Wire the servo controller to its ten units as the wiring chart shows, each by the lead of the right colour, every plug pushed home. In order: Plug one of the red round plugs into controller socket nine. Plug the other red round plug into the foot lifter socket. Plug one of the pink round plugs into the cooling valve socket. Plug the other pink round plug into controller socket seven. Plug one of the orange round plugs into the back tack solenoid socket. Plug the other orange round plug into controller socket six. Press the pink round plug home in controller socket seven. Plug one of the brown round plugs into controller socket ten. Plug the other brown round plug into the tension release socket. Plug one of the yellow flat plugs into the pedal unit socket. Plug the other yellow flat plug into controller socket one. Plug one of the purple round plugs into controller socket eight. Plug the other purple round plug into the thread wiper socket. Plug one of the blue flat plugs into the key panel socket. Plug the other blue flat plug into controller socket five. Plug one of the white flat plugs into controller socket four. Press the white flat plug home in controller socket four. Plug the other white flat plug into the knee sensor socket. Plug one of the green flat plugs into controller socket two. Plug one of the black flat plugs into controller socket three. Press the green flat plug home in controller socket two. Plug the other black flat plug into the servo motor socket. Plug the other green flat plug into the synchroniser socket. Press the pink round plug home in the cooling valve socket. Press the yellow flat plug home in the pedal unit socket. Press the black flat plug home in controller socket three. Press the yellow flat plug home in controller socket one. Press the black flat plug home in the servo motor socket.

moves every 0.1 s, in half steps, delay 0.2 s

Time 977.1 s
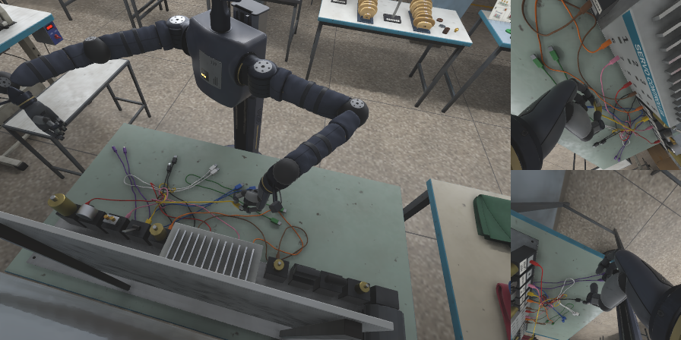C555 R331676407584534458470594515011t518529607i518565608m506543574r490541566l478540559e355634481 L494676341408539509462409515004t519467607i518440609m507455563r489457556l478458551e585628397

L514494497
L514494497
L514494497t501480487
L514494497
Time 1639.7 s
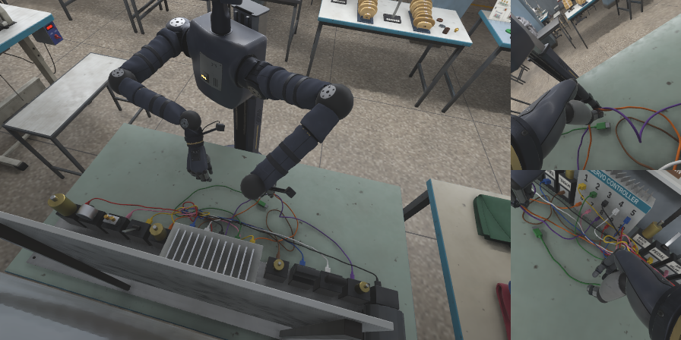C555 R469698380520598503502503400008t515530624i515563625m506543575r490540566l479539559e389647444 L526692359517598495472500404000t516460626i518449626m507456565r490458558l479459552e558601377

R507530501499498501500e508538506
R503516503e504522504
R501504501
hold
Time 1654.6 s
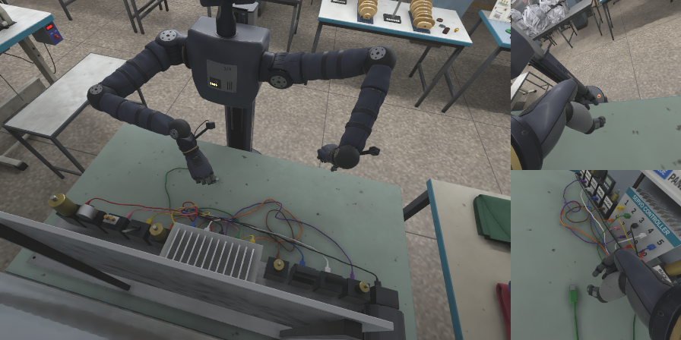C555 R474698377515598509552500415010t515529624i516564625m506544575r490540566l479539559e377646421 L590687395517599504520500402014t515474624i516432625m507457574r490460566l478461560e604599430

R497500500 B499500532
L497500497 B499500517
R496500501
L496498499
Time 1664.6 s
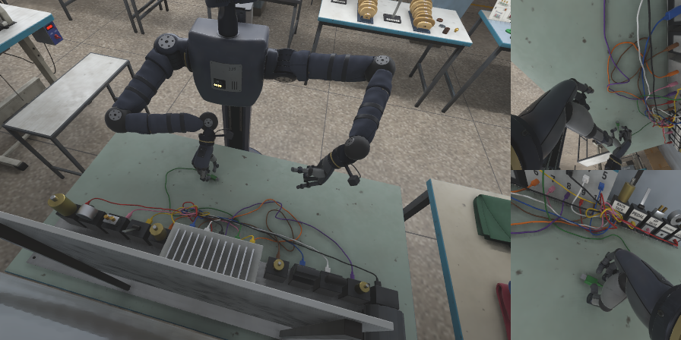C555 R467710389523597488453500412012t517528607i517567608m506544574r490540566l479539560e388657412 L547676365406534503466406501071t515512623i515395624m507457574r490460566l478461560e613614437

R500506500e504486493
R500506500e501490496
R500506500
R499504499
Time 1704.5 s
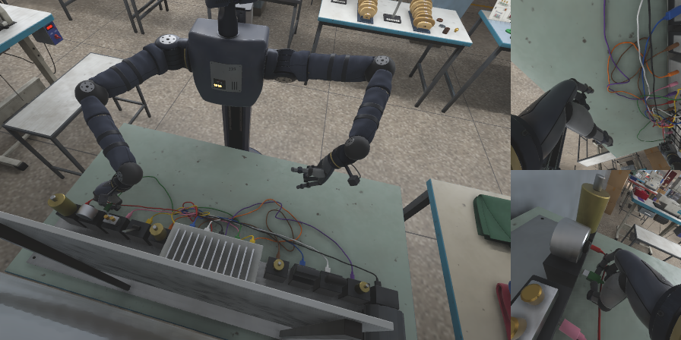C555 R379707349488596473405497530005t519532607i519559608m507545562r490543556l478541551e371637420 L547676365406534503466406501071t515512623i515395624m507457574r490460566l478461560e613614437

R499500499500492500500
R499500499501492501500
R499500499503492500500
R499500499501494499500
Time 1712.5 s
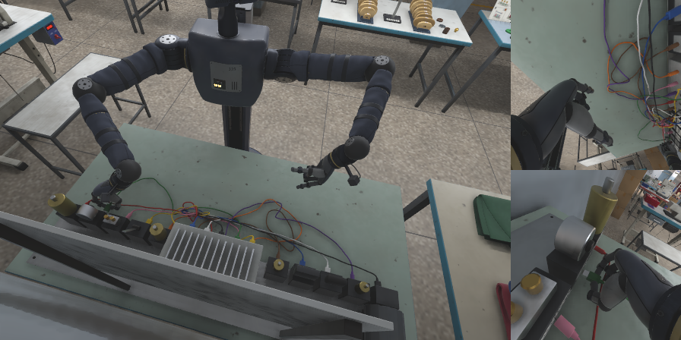C555 R379707349492596474402497520005t519532607i519559608m507545562r490543556l478541551e369637421 L547676365406534503466406501071t515512623i515395624m507457574r490460566l478461560e613614437

R500500497
R499500496
hold
R500500497499500499500
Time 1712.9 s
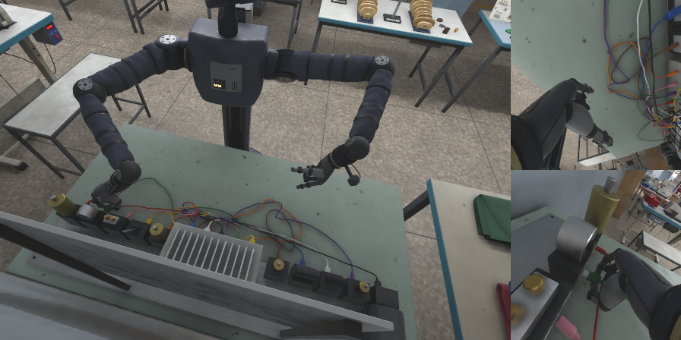C555 R378707348491596474402497520005t519532607i519559608m507545562r490543556l478541551e369637421 L547676365406534503466406501071t515512623i515395624m507457574r490460566l478461560e613614437

R500500497
R500500494
hold
R500500500
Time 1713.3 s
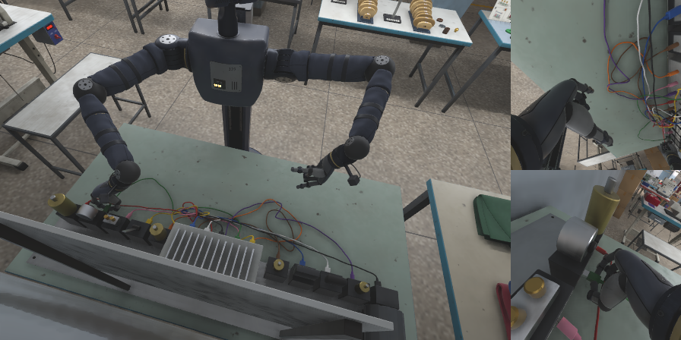C555 R378707348492596474402497520005t519532607i519559608m507545562r490543556l478541551e369637421 L547675365406534503466406501071t515512623i515395624m507457574r490460566l478461560e613614437

hold
hold
hold
hold
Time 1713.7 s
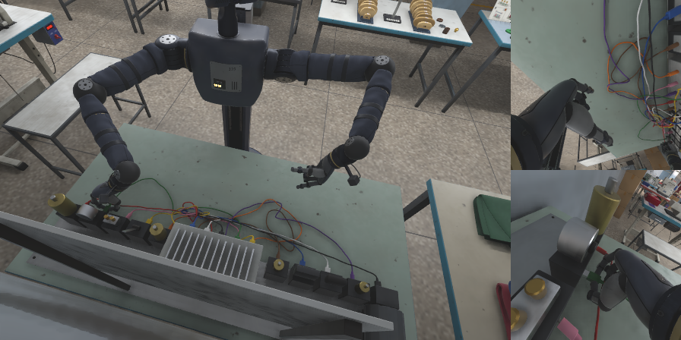C555 R378708348492596474402497520005t519532607i519559608m507545562r490543556l478541551e369637421 L547676365406534503466406501071t515512623i515395624m507457574r490460566l478461560e613614437

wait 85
R501500499
R500500494
R499500490
R499498487
R499498487
R499500487
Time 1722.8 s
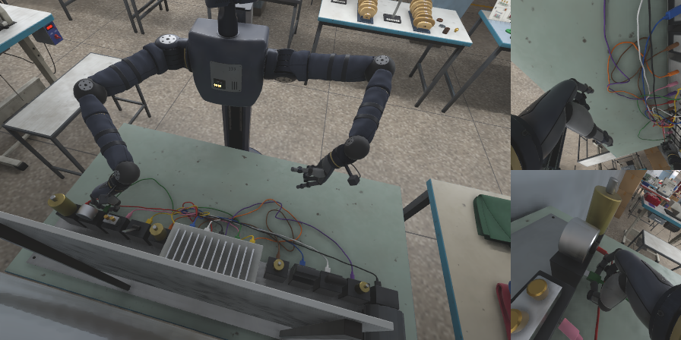C555 R378708347492596474402497520005t519532607i519559608m507545562r490543556l478541551e370637420 L547675365406534503466406501071t515512623i515395624m507457574r490460566l478461560e613614437

R499500487
R499500487
R500500486
R499500484
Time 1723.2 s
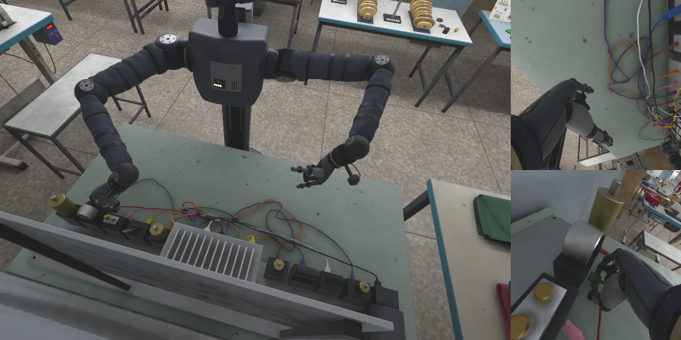C555 R378708346492596474402497520005t518532607i519559608m507545562r490543556l478541551e371637420 L547675366406534503466406501071t515512623i515395624m507457574r490460566l478461560e613614437

hold
R500500486t505519490
R500500486
hold
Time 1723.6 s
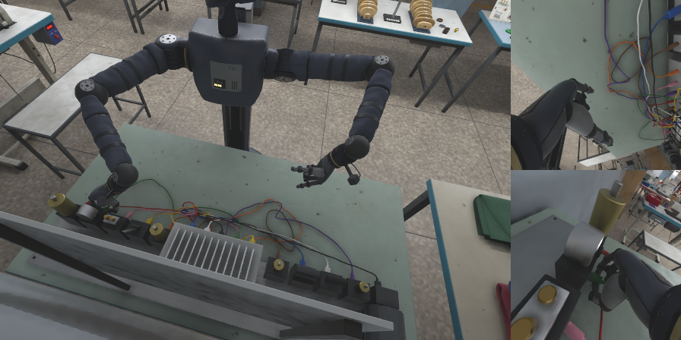C555 R377707345492596474402497520005t516532607i519560608m507545562r490543556l478541551e371637419 L547675366406534503466406501071t515512623i515395624m507457574r490460566l478461560e613614437

R499500484
hold
R499500484
hold
R500500489
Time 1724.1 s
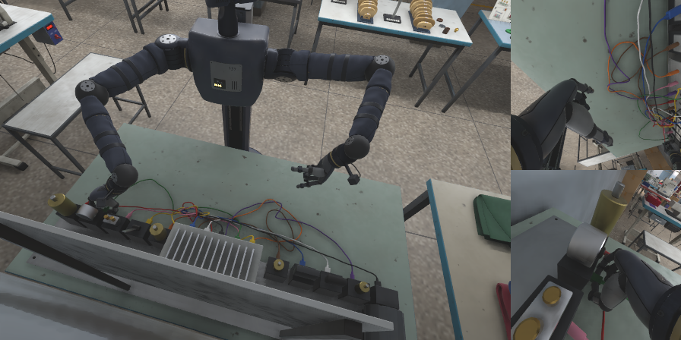C555 R377708344492596474402497520005t517532607i519559608m507545562r490543556l478541551e371637419 L547675365406534503466406501071t515512623i515395624m507457574r490460566l478461560e613614437

R499500487
hold
R499500484
hold
hold
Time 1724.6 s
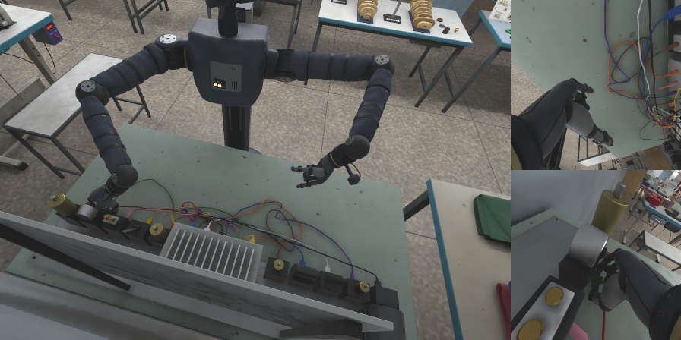C555 R377707344492596474402497520005t517532607i519559608m507545562r490543556l478541551e372637419 L547675366406534503467406501071t515512623i515395624m507457574r490460566l478461560e613614437

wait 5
Rt506519490i504482488
hold
hold
hold
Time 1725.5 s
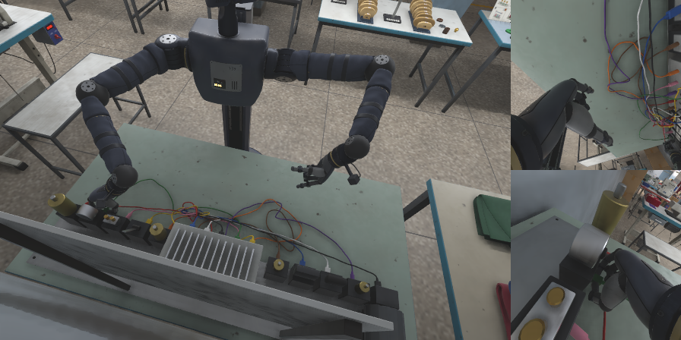C555 R377707344492596474402497520005t516532607i518559608m507545562r490543556l478541551e372637419 L547675366406534503467406501071t515512623i515395624m507457574r490460566l478461560e613614437

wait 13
Rt506519489i504482489
hold
hold
hold
hold
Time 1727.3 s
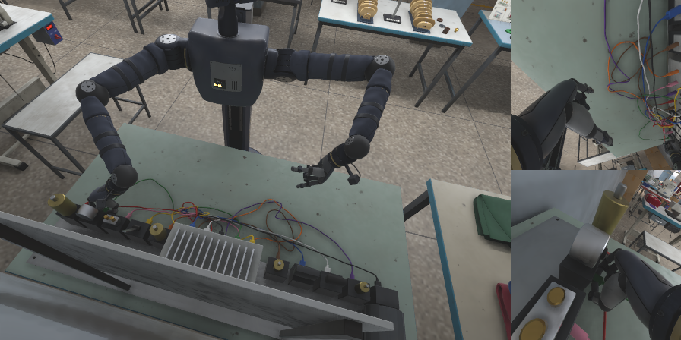C555 R377707344492596474402497520005t517532607i518559608m507545562r490543556l478541551e372637419 L547675366406534503467406501071t515512623i515395624m507457574r490460566l478461560e613614437

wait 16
R500500492
R500500497
R501500501
R504500504
R504500507
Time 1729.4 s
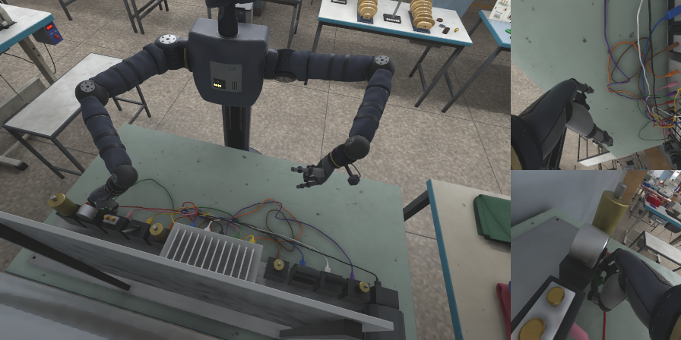C555 R377708344492596473402497519005t518532607i518559608m507545562r490543556l478541551e371637419 L547675365406534503466406501071t515512623i515395624m507457574r490460566l478461560e613614437

hold
R503498506
hold
R501498504
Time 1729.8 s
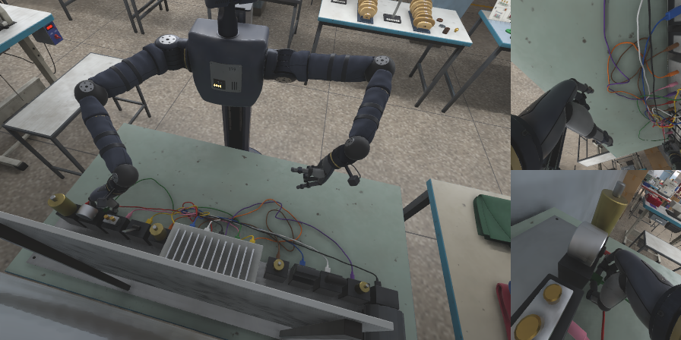C555 R378708344492596474402497519005t520532607i518559608m507545562r490543556l478541551e371637419 L547676365406534503466406501071t515512623i515395624m507457574r490460566l478461560e613614437

hold
R503498503
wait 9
Rt502520488i504483489
hold
hold
hold
hold
hold
hold
Rt501519488
hold
hold
hold
hold
hold
hold
R501498501
hold
hold
hold
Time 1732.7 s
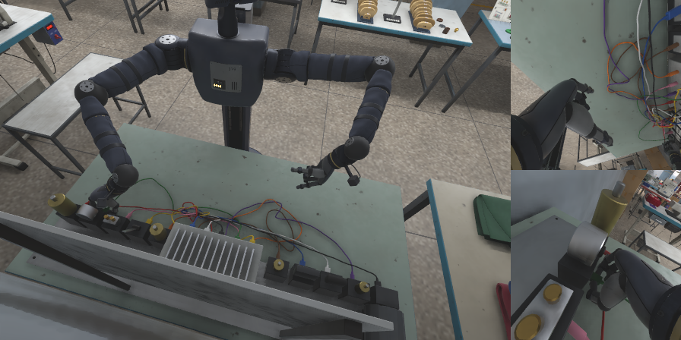C555 R378708344492596474402497520005t520532607i518559608m507545562r490543556l478541551e371637419 L547676365406534503466406501071t515512623i515395624m507457574r490460566l478461560e613614437

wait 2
Rt500519488
hold
Rt500516491i503486492
Rt500506497i501494497
Rt500499500i500501500
R500500503t501498500i500502500
R500500503t501496501i500503499
Rt500495500i500503499
Rt498496500i499506500m500499505r500500503l501498502
Rt497499499i499504500m500498507r500498506l501498505
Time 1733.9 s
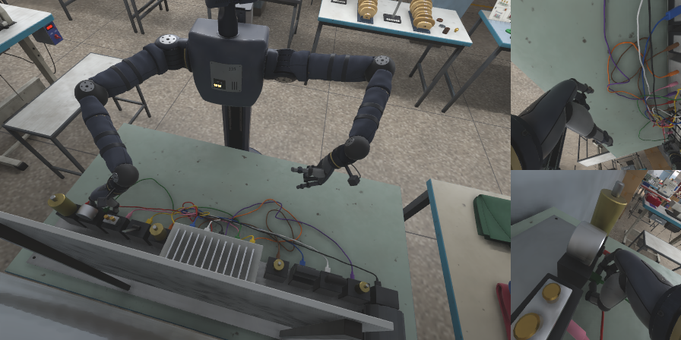C555 R378707345492596474402497520011t521528608i518563607m507545562r490543556l478541551e371637419 L547676365406534503466406501071t515512623i515395624m507457574r490460566l478461560e613614437

Rm500498507r500499504l500498505
Rm500500506r500497504l500499502
Rm500501505r500498504l500500502
R500496500
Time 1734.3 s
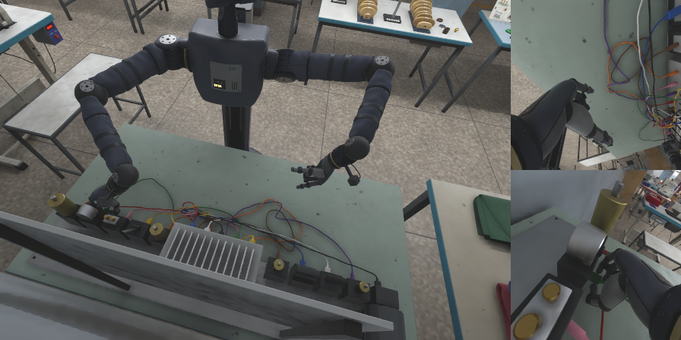C555 R378707345492596474402497520013t518527607i517567607m507543571r490541562l478539556e371637419 L547676365406534503466406501071t515512623i515395624m507457574r490460566l478461560e613614437

R500492503
R500486503r500501502l500500502
R500482503
R499478504r500500501
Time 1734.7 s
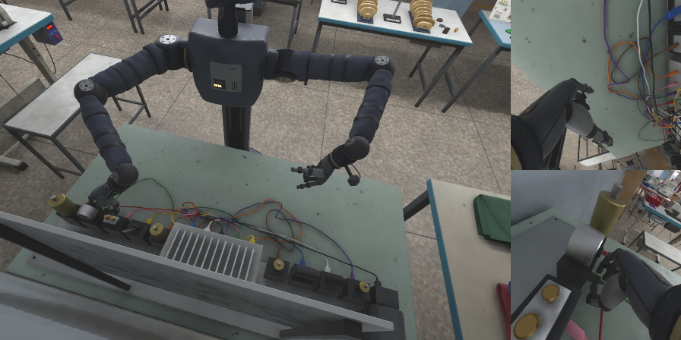C555 R378706345492596474402497520013t518527607i517567607m507544574r490540565l478539558e370636420 L547676365406534503466406501071t515512623i515395624m507457574r490460566l478461560e613614437

R500474508
R503472514l501500501
R506470517
R508474526
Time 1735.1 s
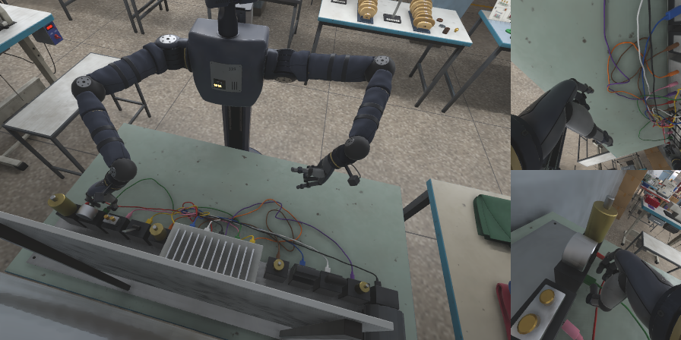C555 R378701347492596473402497520013t518527607i517567607m507544574r490540566l479539559e369634421 L547676365406534503466406501071t515512623i515395624m507457574r490460566l478461560e613614437

R510480533
R506488523
R501496510
hold
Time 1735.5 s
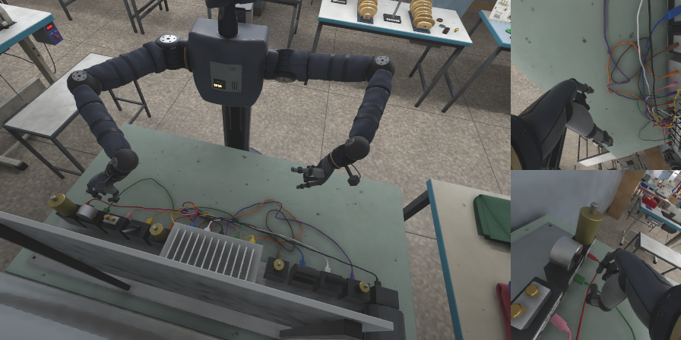C555 R380696352492596473402497520013t518527607i517567607m507544574r490540566l479539560e366632424 L547675365406533503467406501071t515512623i515395624m507457574r490460566l478461560e613614437

hold
hold
hold
hold
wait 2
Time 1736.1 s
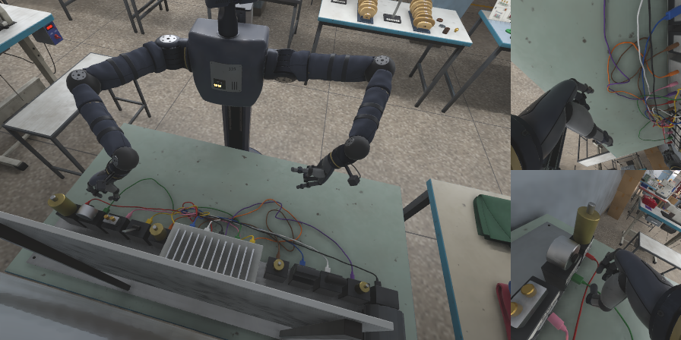C555 R380696352492596474402497520013t518527607i517567607m507544574r490540566l479539560e366632424 L547676365406534503466406501071t515512623i515395624m507457574r490460566l478461560e613614437

R506500497500502500500
R511500494500504500500
R516500493501508499500
R520500492500510497500
R530502487500510497500
R535504482500510497500
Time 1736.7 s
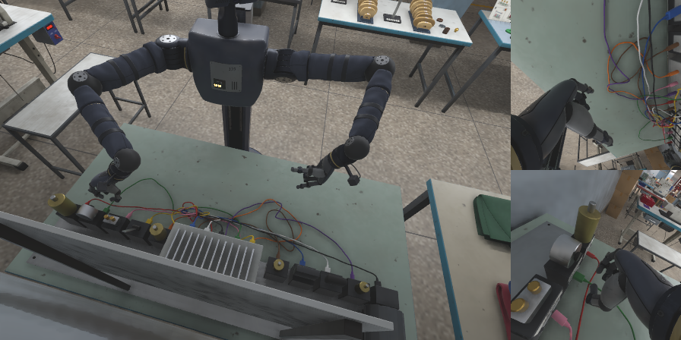C555 R382696351492596474403498524013t518527607i517567607m507544574r490540566l479539560e369632421 L547676365406534503466406501071t515512623i515395624m507457574r490460566l478461560e613614437

R538506479501510499500
R537506478501508499500
R537506478501506499500
R535508479500504500500
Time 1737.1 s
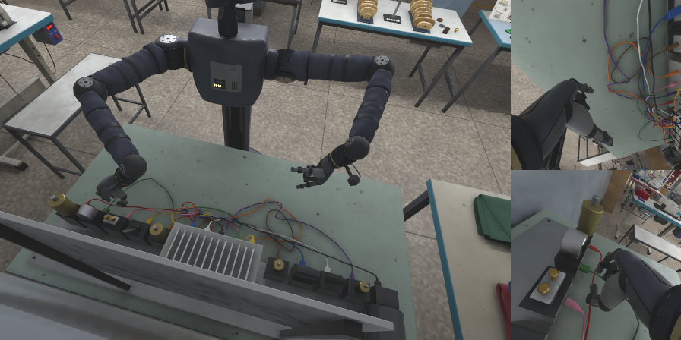C555 R390697347491597475405499531013t518527607i517567607m507544574r490540566l479539560e376634415 L547676365406534503466406501071t515512623i515395624m507457574r490460566l478461560e613614437

R530508482500504500500
R526506483
R518504487499502499500
R511504492
